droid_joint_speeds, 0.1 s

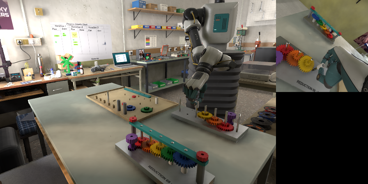R joints 29 -11 73 -37 -73 44, 591 -215 896, 3 -3 -100, 77 -64 4, 4, tips 18 33 106, 18 59 108, 7 45 64, -10 42 57, -21 41 52. Torso joints 405. Base. Camera 1265 -348 1160, -94 -16 -30, -16 99 -3

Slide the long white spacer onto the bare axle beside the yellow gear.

[-0.01, 0.00, -0.08, -0.02, 0.07, 0.05, 1.00, 0.000, 0.000, 0.000, 0.000, 0.000, 0.000, 0.000, 0.000, 0.000, 0.000, 0.000, 0.000, 0.000, 0.000, 0.000, 0.000, 0.000, 0.000, 0.00]
